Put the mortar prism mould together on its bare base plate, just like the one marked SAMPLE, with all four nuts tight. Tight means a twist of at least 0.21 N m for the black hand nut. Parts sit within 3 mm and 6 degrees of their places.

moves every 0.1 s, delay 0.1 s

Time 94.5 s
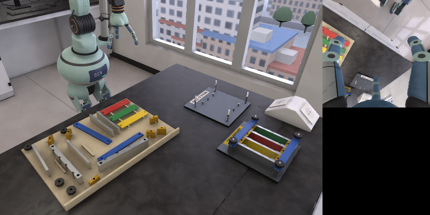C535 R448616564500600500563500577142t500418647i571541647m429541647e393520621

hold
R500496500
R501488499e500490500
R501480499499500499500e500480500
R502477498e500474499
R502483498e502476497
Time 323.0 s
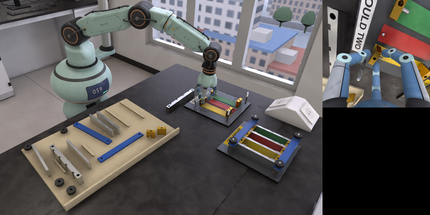C535 R554669508496600505565506425030t500477646i520511647m480511647e480574531

Rt500505500i495498500m505498500
hold
Rt500505500i495497500m505498500
Rt500505500i495497500m505497500
Rt500500501i495497500m505497500
R500500500500499500500t500499500i494496500m500499500
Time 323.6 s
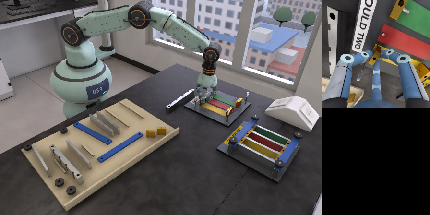C535 R554669508496600504565506425020t500482647i515509647m485509647e480574531

R500500500500497500500i494495499
R500500500500496500500i494495499
R500500500500495500500t500503499i497497498m503498499
R500500500500494500500t500507497i493495495m508495496
R500500500500494500500t500510496i490493493m512493494
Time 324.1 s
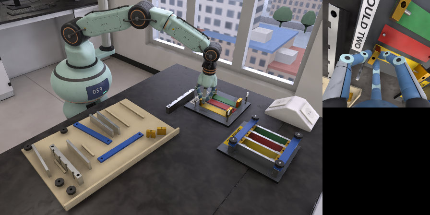C535 R554668508496600504570506428016t500480647i510507648m486508647e480574531

R500500501500495500500t500511495i490492493
R500500500500496500500
R500500500m505495497
Rt500510496
hold
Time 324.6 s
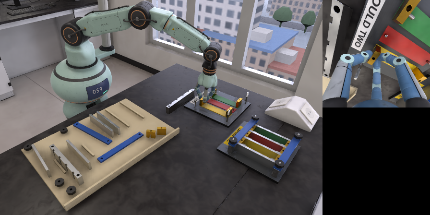C535 R554669508495600504575506434009t500482647i506507645m492506645e481574531

Ri494491495m505494497
hold
R500500500500498500500
R500500500500496500500t500508497i495494497m503495498
Rt500503499i498498499m501499499
Rt500499500i501501500m499501500
R500500500t500497500i503502500m497502500
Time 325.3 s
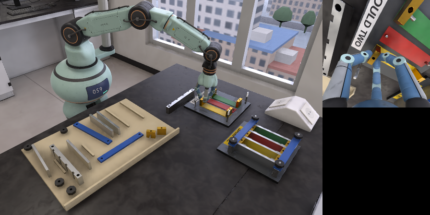C535 R554668508495600504577506437009t500481647i506507646m492506645e481574531

Rt500495500i505502500m495502500
Rt500493499i513505500m490504501
Rt500497499
Rt500501500i509502501
Rm497501501
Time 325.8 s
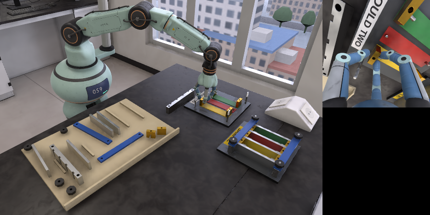C535 R554668508495600504577506437027t500474646i516511646m484510646e481574531

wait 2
Rm499500500
hold
R500498500
R500490500
R500480499t500496500i503502500m496502500
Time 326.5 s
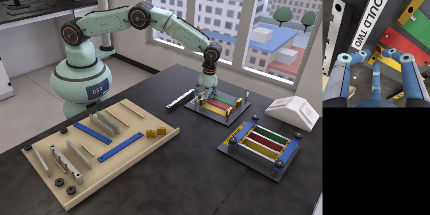C535 R554668508495600504577506437030t500477647i520512647m480511646e481574531

R497469497500499500500
R490464494500497500500i503502500m497502500
R476473484500493500500
R461487473500489501500
R455496468500487501500
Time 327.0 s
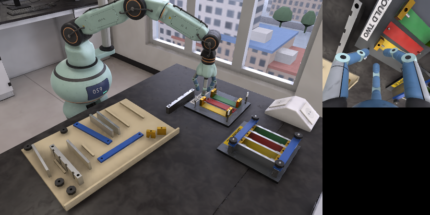C535 R549654504496600503581506441038t500473647i523513647m477513646e475562531

R455499468500486500500
R455500469500487500500
R454499468500487500500
R454499468500487501500
R454500468500486501500
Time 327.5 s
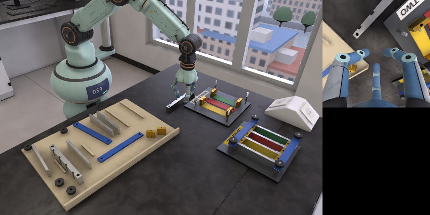C535 R524653487495600503593505463038t500473647i523514647m477514646e462547523

R455501469499486500500
R455500469499487500500
R454499468500487501500
R455500468500487501500
R455501468500487501500
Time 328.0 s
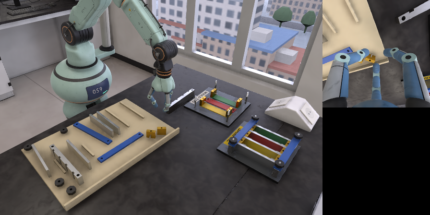C535 R498653470495600501599505489038t500473647i523514647m477514646e449540515

R455500468500487500500
R455499469499487500500
R454500469499487500500
R455501469500487501500
R455500468500486501500
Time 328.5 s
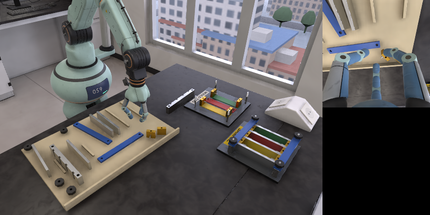C535 R473653452496600500599504514038t500473647i523514647m477514646e437537507

R455500468499486500500
R455500469499487500500
R455500469500487501500
R454501468500487501500
R455500468499487500500
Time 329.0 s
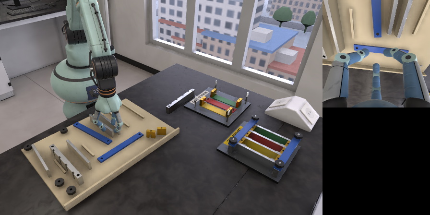C535 R448653435496600499592504539038t500473647i523514647m477514646e425538499

R455501469499487500500
R455504469500487500500
R455508469500487500500
R459514472499488501500
R465519475499489501500
